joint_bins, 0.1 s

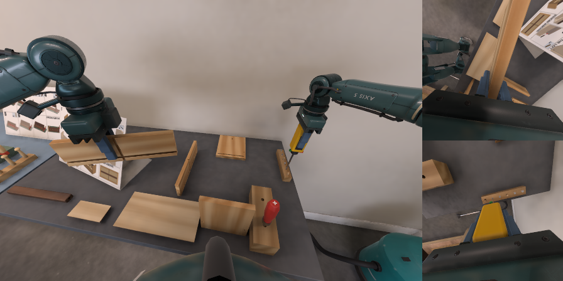R joints 101 42 -108 68 -78 84 -58, 571 -317 196, 0 0 -100, 99 -14 0, 42. L joints 96 61 -74 117 103 -107 -22, 381 259 296, 0 0 -100, 98 17 0, 15. Torso joints 434. Base. Head 2 39. Camera 115 3 553, 78 3 -63, 4 -100 0

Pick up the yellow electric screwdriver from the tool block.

128 128 128 127 129 128 127 74 128 128 128 128 128 128 128 0 128 128 128 128 128 128
